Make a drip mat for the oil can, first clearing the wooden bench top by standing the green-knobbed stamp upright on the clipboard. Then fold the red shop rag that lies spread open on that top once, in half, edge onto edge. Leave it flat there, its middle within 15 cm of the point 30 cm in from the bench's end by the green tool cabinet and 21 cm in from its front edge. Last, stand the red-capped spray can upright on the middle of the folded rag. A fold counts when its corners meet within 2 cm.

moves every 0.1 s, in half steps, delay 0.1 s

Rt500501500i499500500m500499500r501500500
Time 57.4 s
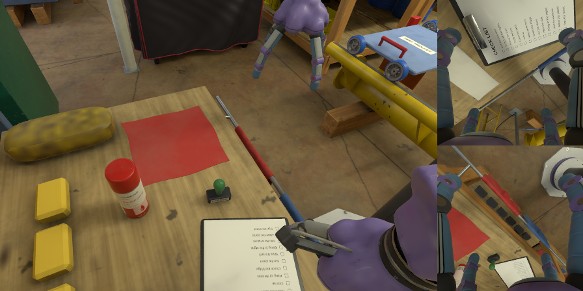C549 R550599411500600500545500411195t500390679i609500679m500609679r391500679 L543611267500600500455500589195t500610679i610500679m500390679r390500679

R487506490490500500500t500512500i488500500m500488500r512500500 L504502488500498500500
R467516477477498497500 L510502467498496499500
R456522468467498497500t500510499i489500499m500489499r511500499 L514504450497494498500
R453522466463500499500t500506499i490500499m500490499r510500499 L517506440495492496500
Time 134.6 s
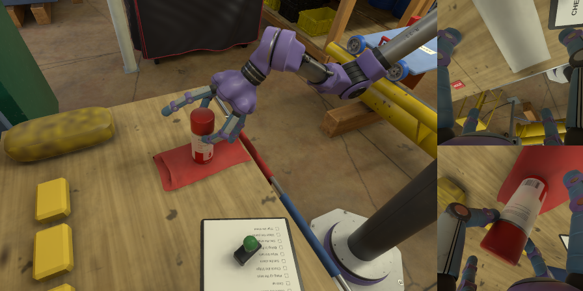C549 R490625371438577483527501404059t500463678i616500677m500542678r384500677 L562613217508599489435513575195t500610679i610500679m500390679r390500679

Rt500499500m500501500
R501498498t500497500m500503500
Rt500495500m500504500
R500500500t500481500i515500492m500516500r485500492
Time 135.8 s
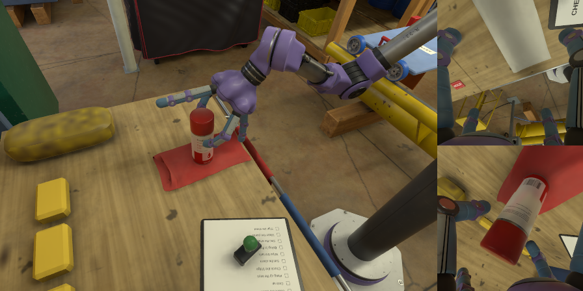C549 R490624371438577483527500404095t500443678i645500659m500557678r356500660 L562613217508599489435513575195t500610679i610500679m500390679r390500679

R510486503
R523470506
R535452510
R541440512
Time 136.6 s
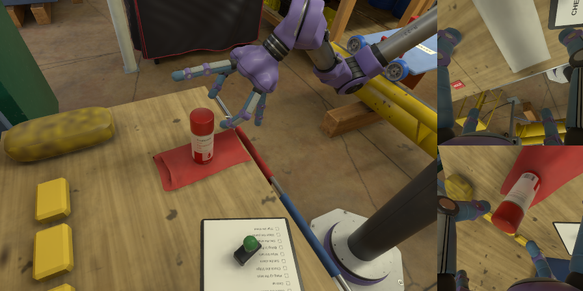C549 R501607374437576483526501404095t500443678i646500658m500557678r354500657 L562613217508599489435513575195t500610679i610500679m500390679r390500679

R523452506
R515470504
R506484502
hold
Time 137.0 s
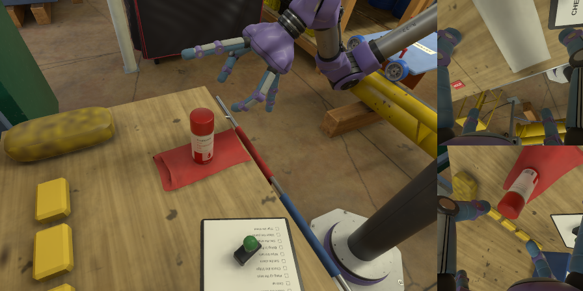C549 R506597375438576483527500404095t500443678i646500658m500557678r354500657 L562613217508599489435513575195t500610679i610500679m500390679r390500679

hold
hold
hold
hold
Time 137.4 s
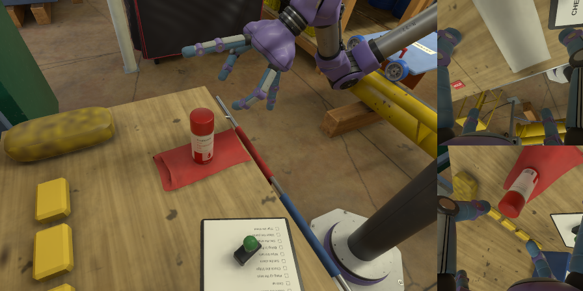C549 R507596375438577483527500404095t500443678i646500658m500557678r354500657 L562613217508599489435513575195t500610679i610500679m500390679r390500679

hold
hold
hold
hold
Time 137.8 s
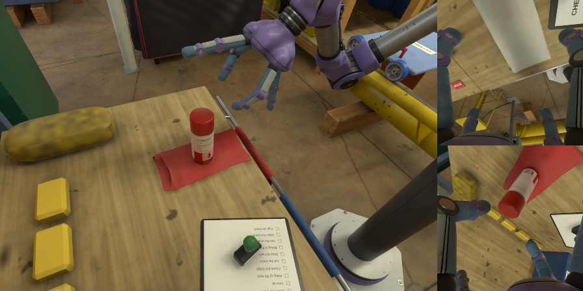C549 R507596375438577483527500404095t500443678i646500658m500557678r354500657 L562613217508599489435513575195t500610679i610500679m500390679r390500679

hold
hold
hold
hold
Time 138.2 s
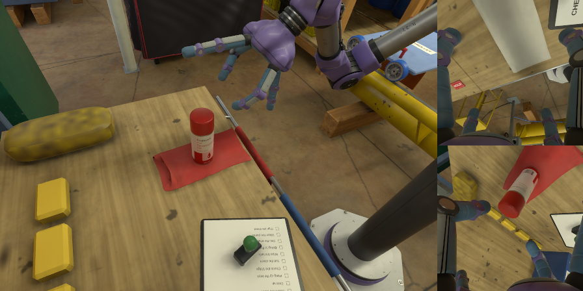C549 R507596375438577483527500404095t500443678i646500658m500557678r354500657 L562613217508599489435513575195t500610679i610500679m500390679r390500679

done
